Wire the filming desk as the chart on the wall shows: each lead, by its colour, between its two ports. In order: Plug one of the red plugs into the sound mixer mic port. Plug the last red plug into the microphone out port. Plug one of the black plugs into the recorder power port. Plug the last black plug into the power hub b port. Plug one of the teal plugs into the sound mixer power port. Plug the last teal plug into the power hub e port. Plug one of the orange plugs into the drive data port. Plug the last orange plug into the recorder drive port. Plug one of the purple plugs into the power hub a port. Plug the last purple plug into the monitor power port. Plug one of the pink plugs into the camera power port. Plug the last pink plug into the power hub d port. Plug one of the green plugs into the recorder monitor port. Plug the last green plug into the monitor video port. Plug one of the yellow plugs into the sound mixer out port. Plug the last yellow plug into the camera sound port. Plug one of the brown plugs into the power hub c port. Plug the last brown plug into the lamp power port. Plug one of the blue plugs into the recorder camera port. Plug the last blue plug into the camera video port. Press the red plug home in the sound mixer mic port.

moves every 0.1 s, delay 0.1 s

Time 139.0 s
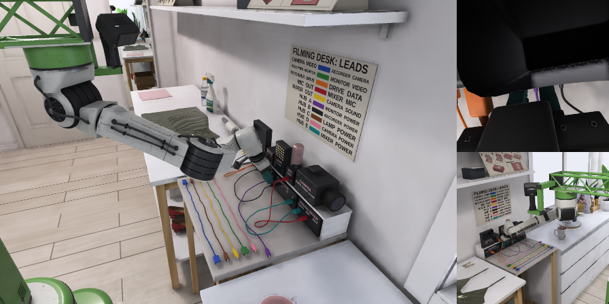C528 R541662487540591515535500406021e482587404

R498494498
R494487496
R489479493500501500500e501488486
R484473489500503500500
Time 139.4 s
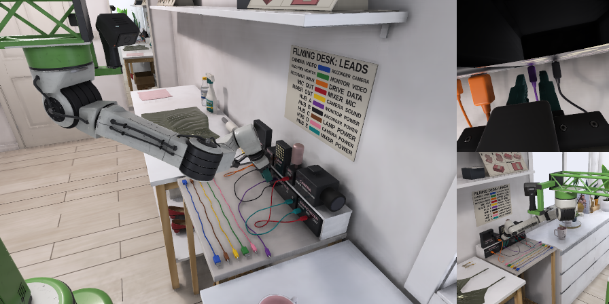C528 R539657486540591515535500406021e482585401

R481469479500509500500
R480470471500515500500
R482479469500517500500e493494477
R486489472500517501500
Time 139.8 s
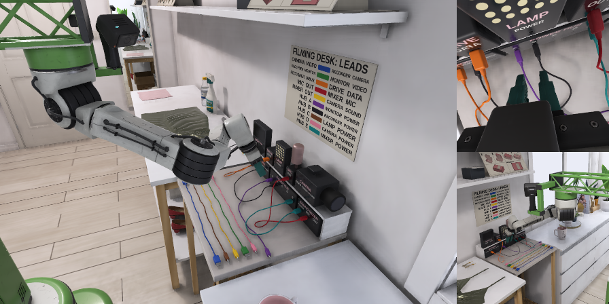C528 R531645475542590508517500401021e479581390

R489496474500516501500
R491500475500515500500
R491501475499515500500
R491500476499515500500e493503490
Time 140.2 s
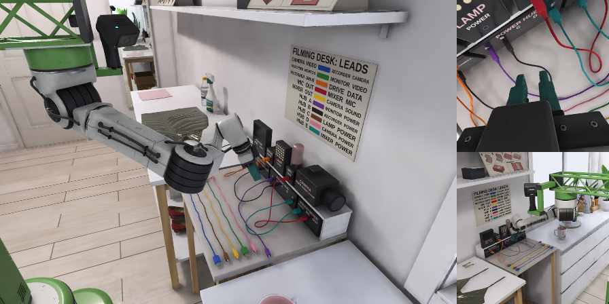C528 R526645464542591498494500400021e476584384

R493500477500515500500
R495500476500515500500
R496501476500515500500
R496500476500515500500e494503491
